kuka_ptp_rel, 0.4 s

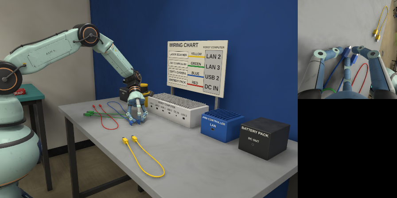R joints -6 52 76 -40 75 -158, 511 -94 23, -28 -65 -71, -94 2 35, 27, tips 0 -21 146, 19 11 147, -19 10 146. Torso joints 280. Base. Camera -39 -974 381, 55 80 -24, 82 -57 0

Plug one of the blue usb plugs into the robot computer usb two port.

PTP_REL {A1 0.10, A2 0.13, A3 0.43, A4 -0.14, A5 -0.48, A6 0.31}
GRIP(26.5)
